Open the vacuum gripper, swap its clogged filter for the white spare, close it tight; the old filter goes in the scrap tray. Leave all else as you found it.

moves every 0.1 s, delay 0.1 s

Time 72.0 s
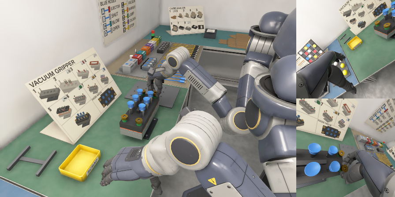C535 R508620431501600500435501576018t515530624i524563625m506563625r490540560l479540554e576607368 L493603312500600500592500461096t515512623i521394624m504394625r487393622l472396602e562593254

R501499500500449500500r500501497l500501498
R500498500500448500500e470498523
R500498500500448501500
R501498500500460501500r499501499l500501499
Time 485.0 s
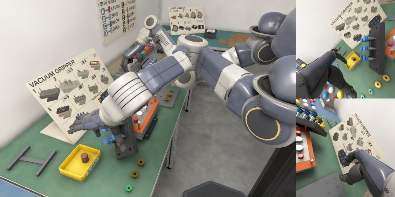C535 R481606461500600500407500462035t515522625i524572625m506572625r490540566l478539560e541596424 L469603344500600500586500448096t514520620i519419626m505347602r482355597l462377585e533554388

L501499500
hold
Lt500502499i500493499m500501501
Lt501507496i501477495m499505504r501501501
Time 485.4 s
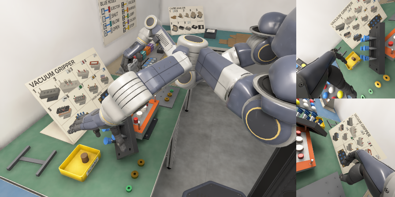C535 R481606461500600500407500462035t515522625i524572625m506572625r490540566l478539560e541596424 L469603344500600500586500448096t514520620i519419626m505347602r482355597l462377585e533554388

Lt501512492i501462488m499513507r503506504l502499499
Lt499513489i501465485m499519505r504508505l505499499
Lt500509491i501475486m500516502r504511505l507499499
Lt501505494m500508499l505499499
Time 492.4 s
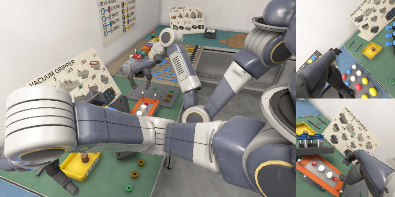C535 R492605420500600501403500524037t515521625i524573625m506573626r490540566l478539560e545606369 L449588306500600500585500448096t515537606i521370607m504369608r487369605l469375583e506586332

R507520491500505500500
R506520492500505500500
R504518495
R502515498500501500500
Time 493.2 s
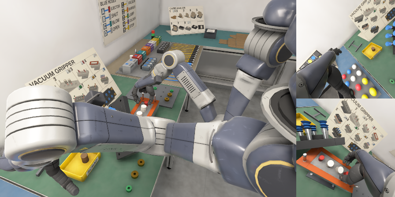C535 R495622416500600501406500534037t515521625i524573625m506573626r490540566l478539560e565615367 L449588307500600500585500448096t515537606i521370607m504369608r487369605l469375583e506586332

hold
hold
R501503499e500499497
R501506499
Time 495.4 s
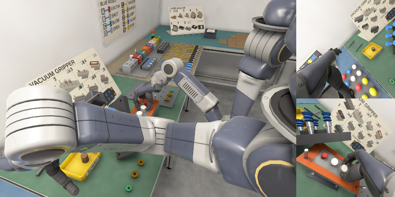C535 R495629416500600501406500533021t515529625i524565626m506564626r490540566l478539560e571617367 L449588307500600500585500448096t515537606i521370607m504369608r487369605l469375583e506586332

Rt501515495i499494498m500494497
Ri499493498r500500497l501500497
Rm500493497r500500497
Rr500500497l500500498
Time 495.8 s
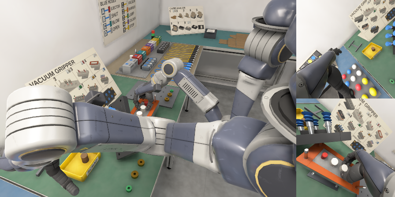C535 R495629416500600501406500533019t515531624i524565625m506564625r490540563l479540557e571617367 L449588306500600500585500448096t515537606i521370607m504369608r487369605l469375583e506586332

R500499499r500500497l500500498
R500500498
R500500498r500501497l500501498
R500500498
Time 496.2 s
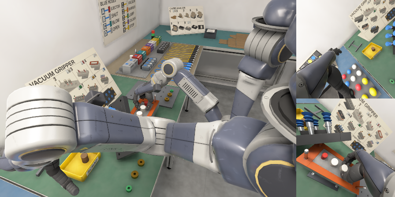C535 R495629415500600501406500534019t515531624i524565625m507564625r490540560l479540555e571617367 L449588307500600500585500448096t515537606i521370607m504369608r487369605l469375583e506586332

Rt502513496r500501498l500501498
R500500498
R500501498
R500502498t503513496r500501499l500501498
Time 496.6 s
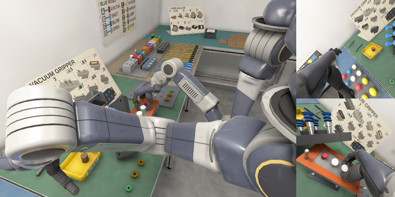C535 R495629415500600501406500534019t514531624i524564625m507564625r490541557l478541552e571617367 L449588307500600500585500448096t515537606i521370607m504369608r487369605l469375583e506586332

R500503498
hold
Rt504513497r499502499
hold
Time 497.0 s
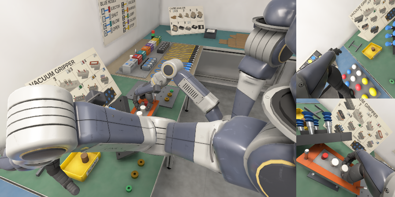C535 R495629415500600501406500534019t514530624i524564625m507564625r490543556l478542551e572617368 L449588307500600500585500448096t515537606i521370607m504369608r487369605l469375583e506586332

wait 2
R501502499
R501502500
R501501500
R501501500
hold
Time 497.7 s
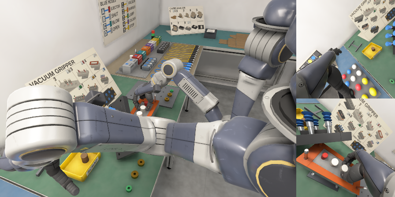C535 R495629415500600501406500533019t515530624i524564625m507564625r489543556l478542550e571617367 L449588306500600500585500448096t515537606i521370607m504369608r487369605l469375583e506586332

hold
Rt502507498i499497499m500497499
R501500499t499500500i500499500m500499500
Rt500498500i500501500m500501500
Rt500498500i500503500m500503500
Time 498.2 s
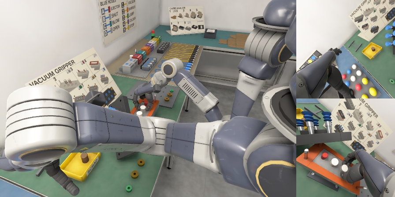C535 R495629415500600501406500533020t514529624i524565625m507564625r489543556l478542550e571617367 L449588306500600500585500448096t515537606i521370607m504369608r487369605l469375583e506586332

R501500500t501497500i500504500m500504500
Rt501494500i500506500m500506500r500499502l500499501
Ri500504500r501496504l501498505
Rr500499505l500499504
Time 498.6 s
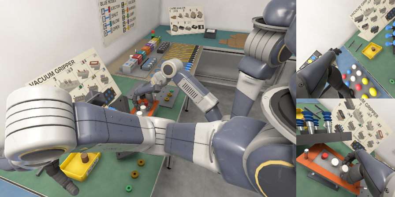C535 R495629415500600501406500533029t515525624i524569625m507569625r490543556l478542551e571617368 L449588306500600500585500448096t515537606i521370607m504369608r487369605l469375583e506586332

R501499500i500501500r500499503l501498504
R501494500r500501504l501499504
R501488500l501499504
R501486500r500501503
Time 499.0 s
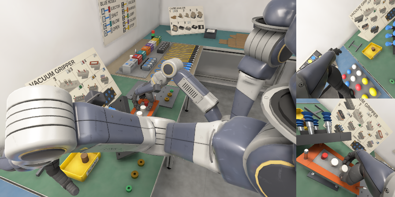C535 R495628416500600501406500533035t515522624i524572625m507572625r490541562l479539556e570617367 L449588307500600500585500448096t515537606i521370607m504369608r487369605l469375583e506586332

R501485500r500500502
R501482504l500500501
R502479509r500499501
R502477511r500499501
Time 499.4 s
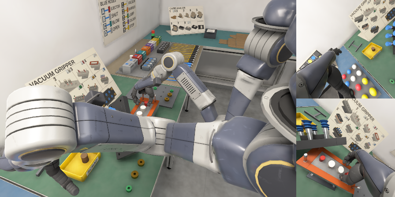C535 R495621416500600501406500534035t515522624i524572625m507572625r490541565l479539559e564615366 L449588306500600500585500448096t515537606i521370607m504369608r487369605l469375583e506586332

R500478510500500499500
R491483509501498494500
R483487507502497488500
R480488507503496486500
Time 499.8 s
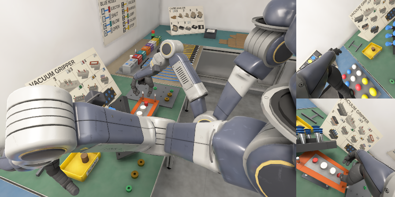C535 R494612421504600501405504532035t515522624i524572625m507572625r490540566l479539560e550609367 L449588307500600500585500448096t515537606i521370607m504369608r487369605l469375583e506586332

R479489507503496486500e466474508
R480489507503496486500
R481489505503496486500
R479494499503496486500
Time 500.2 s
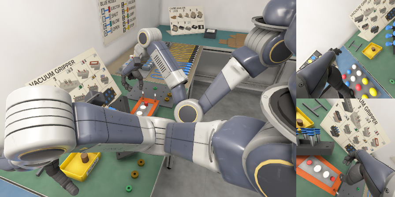C535 R485608424526596506407524527035t515522624i524572625m507572625r490540566l479539560e535598371 L449588306500600500585500448096t515537606i521370607m504369608r487369605l469375583e506586332

R477500491503495485500
R476503487503495485500
R476504486503496485500
R476504486503496485500
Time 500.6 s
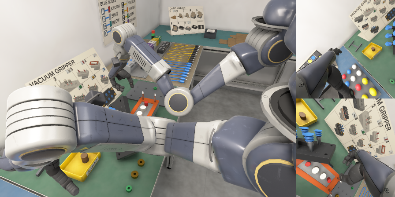C535 R475606422547587512413544522035t515522624i524572625m507572625r490540566l479539560e526589375 L449588307500600500585500448096t515537606i521370607m504369608r487369605l469375583e506586332

R476504486503495485500
R477503487503495486500
R479503488502496487500
R487502491502497491500
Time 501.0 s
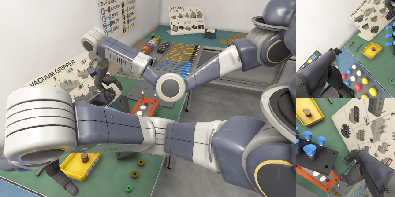C535 R465608417566573520425563519035t515522624i524572625m507572625r490540566l479539560e519576378 L449588306500600500585500448096t515537606i521370607m504369608r487369605l469375583e506586332

R496501496
R501501499500500500500
hold
hold
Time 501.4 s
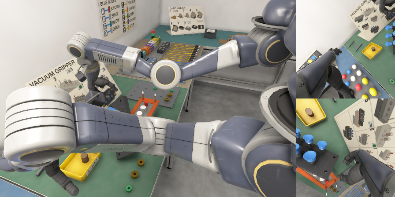C535 R461608415571566523430569519035t515522624i524572625m507572625r490540566l479539560e516569380 L449588306500600500585500448096t515537606i521370607m504369608r487369605l469375583e506586332

hold
Rt500499500i500501500
Rt500491501i500511500m500505500r500500502
R502499499t498472500i499531496m499520500r499503518l500499507
Rt499457492i498545488m499538494r496528543l498509531
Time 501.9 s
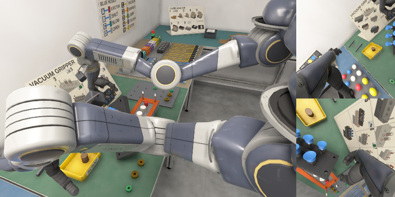C535 R461608415571567523430569519040t515520625i524575625m507573625r490540566l479539560e516569380 L449588306500600500585500448096t515537606i521370607m504369608r487369605l469375583e506586332

Rt498456484i497540486m498548485r495568542l494545544
Rt499470483i498527486m498534486r497583517l489581518
Rt501486489r501554497l492570494
Rt502494494m499508495r503520493l498536482
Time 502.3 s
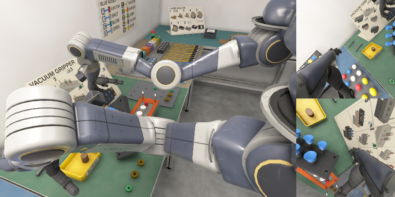C535 R461608414571567523430569519096t513469612i521625611m505623613r485604615l472585606e516569380 L449588306500600500585500448096t515537606i521370607m504369608r487369605l469375583e506586332

Rr501510494l501511490
R502500499t501504504i500494505m500495505r500500503l503497504
R504503494t500512510i500487510m500488510r500492508l502492508
R506506489499499501500i500487510m500488510r500489509l502491508
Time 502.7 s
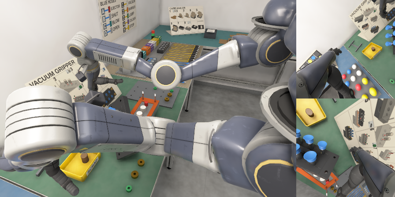C535 R461608414571567523430569519096t515465608i521628609m504629610r487628607l470621589e516569380 L449588306500600500585500448096t515537606i521370607m504369608r487369605l469375583e506586332

R506507487t500510506i500494504m500494504r500494504
R506507488t500506503i500495503m500495503r500496502
R506508488500500501500t500498499i500499500m500498500
R507508488499500501500t500494496i500498502m500498501
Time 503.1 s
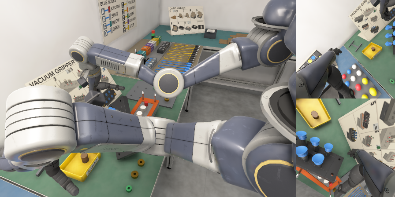C535 R463611409570567523429568518096t515478617i521616618m504617619r487617616l472612597e518574376 L449588306500600500585500448096t515537606i521370607m504369608r487369605l469375583e506586332

R507507488t500499500r500499501
R507506489500500501500t500504502
R506506491
R506506494i500499500m500499500
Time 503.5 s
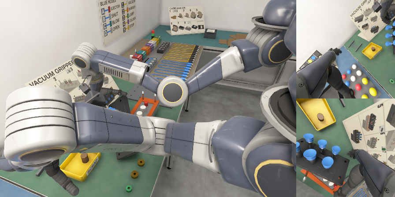C535 R466615404569569522428567517096t515477617i521614619m504615620r488615617l472612597e521580372 L449588306500600500585500448096t515537606i521370607m504369608r487369605l469375583e506586332

R506506496t500504501i500497501m500498501
R506506496t500501500i500500499m500500501
R506505496i500501499m500501500
R505505496t500498500
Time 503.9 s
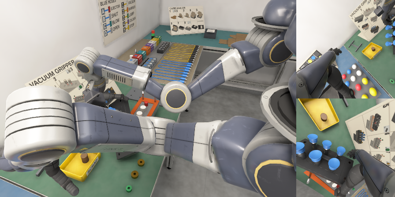C535 R468618402569569523428567517096t515481618i521612620m504614621r488615617l472612597e523583370 L449588306500600500585500448096t515537606i521370607m504369608r487369605l469375583e506586332

Ri500501500
hold
R502500500
hold
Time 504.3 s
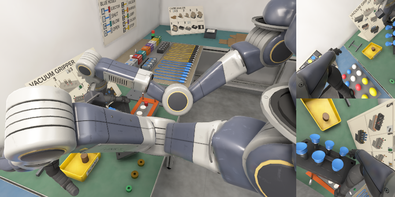C535 R469619401569569522428567517096t515479618i521614619m504615621r488615617l472612597e524584369 L449588306500600500585500448096t515537606i521370607m504369608r487369605l469375583e506586332

hold
R501499500t500501500m500499500r500499500l500498502
Rt500506503i500495503m500495503r500495503l500494504
Rl500495504
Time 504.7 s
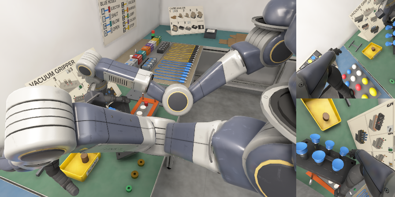C535 R469619401569569522428567517096t515480619i521614619m504614621r488614617l472611598e524584369 L449588306500600500585500448096t515537606i521370607m504369608r487369605l469375583e506586332

Ri500495503m500495503r500496503l500495503
Rt500503502i500495503m500495503r500495502l500496503
Rt500503502i500495503m500495502r500495502
Rt500504502i500495502m500495501r500495501
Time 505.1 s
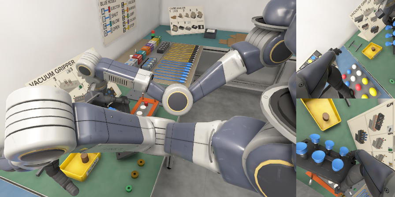C535 R469619401569569522428567517096t515486622i521608623m504607625r488607621l472604602e524584369 L449588306500600500585500448096t515537606i521370607m504369608r487369605l469375583e506586332

Rt500505502i500496502m500495500r500494500l500498501
Rt500505502m500495500l500497502
Rt500501501m500495500r500495500l500499501
Ri500501500m500495500r500495500
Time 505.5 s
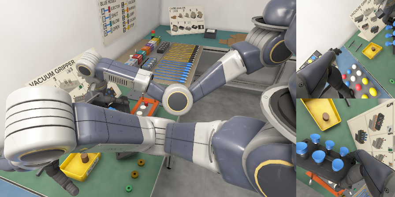C535 R469619401569569522428567517096t515489623i521603625m504601625r488601621l472601604e524584369 L449588306500600500585500448096t515537606i521370607m504369608r487369605l469375583e506586332

Rt500504501i500499500m500501500r500499500l500497502
Rt500509502i500497501m500500501r500499500
Rt500511503i500496501m500499500r500498501
Rt500509502m500497500
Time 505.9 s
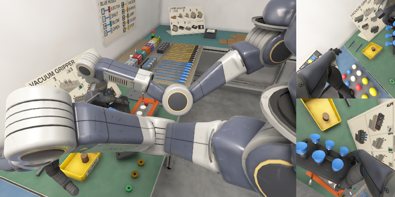C535 R469619401569569522428567517096t515491624i521603625m504601626r488601621l472598606e524584369 L449588306500600500585500448096t515537606i521370607m504369608r487369605l469375583e506586332

Rt500509502i500494502m500495500l500498501
Rt500522503i500488503m500492500r500496501
Rt500538502i499480503m500488500r500495501
Rt501547500i499475503m500485500r500494501
Rt501547500r500493501
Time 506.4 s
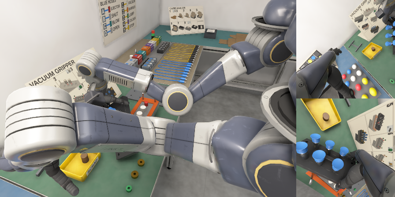C535 R469619401569569522428567517092t515493625i521601626m504600625r488600622l472596607e524584369 L449588306500600500585500448096t515537606i521370607m504369608r487369605l469375583e506586332

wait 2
R501498500t501551498i499473503m500484500
R500497500t501554497i499472503m500483500r501492501
R499495499t501554497i499471503m501482500
R498492498500500500500
R498491497
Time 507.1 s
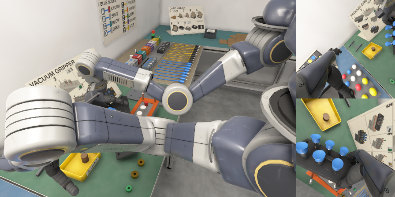C535 R468619400569569522428567517092t516495625i521602625m504600625r488600622l472596607e523584369 L449588306500600500585500448096t515537606i521370607m504369608r487369605l469375583e506586332

R498490497
R498489497t498553496i499469503m501481499r501491501
R498488497
R498489497t496552496
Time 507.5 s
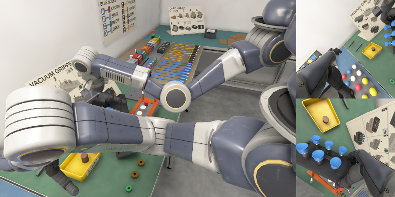C535 R467615399569568523428567517091t518495625i521602625m504601625r488600622l472596607e522581369 L449588306500600500585500448096t515537606i521370607m504369608r487369605l469375583e506586332

R498491498498500500500
R499493499t495552496i500468503r501490501
R500495499
Rt494552496
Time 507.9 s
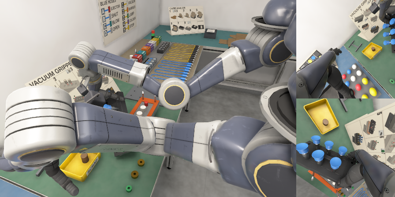C535 R465612398569569522428567517091t518496625i521602625m503601625r488601621l472596607e521579369 L449588306500600500585500448096t515537606i521370607m504369608r487369605l469375583e506586332

hold
hold
hold
hold
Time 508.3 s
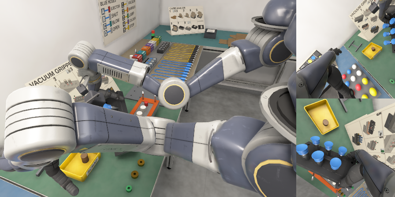C535 R465611398569569522428567517091t516496625i521602625m504601625r488601621l472596607e520578369 L449588306500600500585500448096t515537606i521370607m504369608r487369605l469375583e506586332

Rt495552496r501489502
hold
hold
L502502500501500500500t500493506i500509507m500509507r500509508l503507508
L502506501503499499500t500488510i500513510m500512510r500513510l503510511
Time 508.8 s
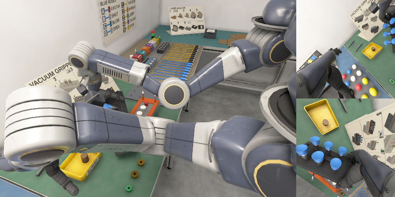C535 R465611398569569522428567517091t515496625i521602625m504601625r488602621l472596607e520578369 L449588306500600500585500448096t515537606i521370607m504369608r487369605l469375583e506586332

R502498500 L503510502504498498500i500512510m500512510r500514510l502510510
L505515503506498497500t500492506i500508506m500508506r500506504l501505505
Rt496551496m502479499 L506519503508497496500t500494503i500506504m500506504r500505503l500505504
L506522504510497496500r500503502
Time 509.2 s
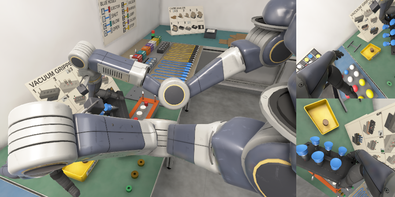C535 R465611398569569522428567517091t515496625i521602625m504601625r488602621l472596607e521579369 L450593308503600507587501450096t515525616i521384618m504383619r487383616l472386595e509588332

L507525505511496495500t500499501m500501500
L507527505511496494500t500500499i500504502m500503501e511505503
L507529505512496494500t500502499i501500500m500501500
L507530505512496495500t500498500i500501500m500501500
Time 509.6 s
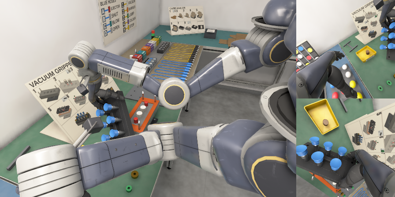C535 R465611398569569522428567517091t514495625i522602625m504601625r488601621l472596607e521579369 L453604310510597523589501455096t515521618i521388621m504386621r487386618l472389598e514591333

L508530505512496495500t500491503i500504501m500502500
L507528505512496494500t500499501i499500500m500499500e507502503
L507526505511496495500t500497502i500501501m500501501
L506524504510496496500t500503499i500496499m500498500
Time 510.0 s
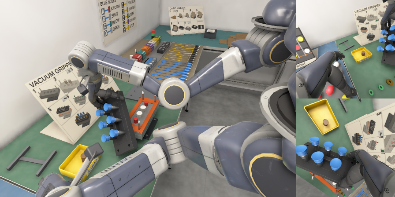C535 R465611398569569522428567517091t514495625i522602625m504601625r488602621l472596607e520579369 L455617313517589542592501461096t515516620i521391622m504388621r487386618l472389598e518593333

Rt498551497m501480500 L506521503508497496500
L505517503507498496500
L504511502505498498500
L503506501503499499500
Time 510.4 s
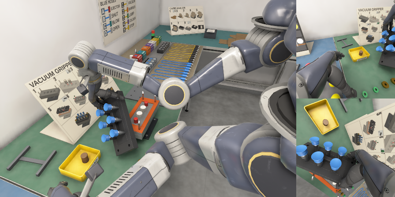C535 R465611398569569522428567517091t514495625i522602625m504601625r488601621l472596607e520579369 L458626316520582554594500465096t515519619i521387621m504386622r487386618l472389598e520594333

L502503501
hold
hold
hold
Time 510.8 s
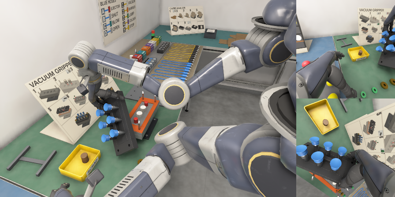C535 R465611398569569522428567517091t514495625i522602625m504601625r488601621l472596607e520579369 L458628316520580556594500466096t515519619i521387621m504386622r487386618l472389598e520594333

hold
hold
Rt499550497m501479500 L502499500
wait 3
Le506508495
Le514519486
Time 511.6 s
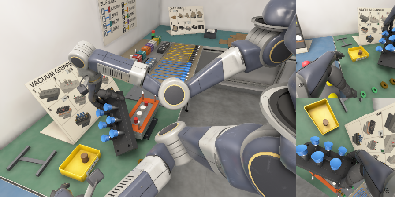C535 R465611398569569522428567517091t515495625i522602625m504601625r488601621l472596607e520579369 L458628316520580556594500466096t515519619i521387621m504386622r487386618l472389598e520594333

Le517524481
Le517524478
Le516522476
Le516520475
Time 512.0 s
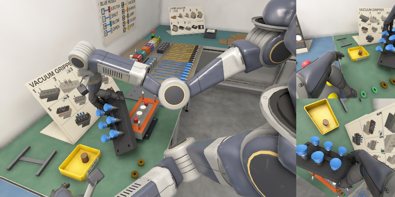C535 R466611398569569522428567517091t515495625i522602625m504601625r488601621l472596607e520579369 L458628316520580556594500466096t515519619i521387621m504386622r487386618l472389598e527604325

L501499501e515518474
Le510513480
hold
hold
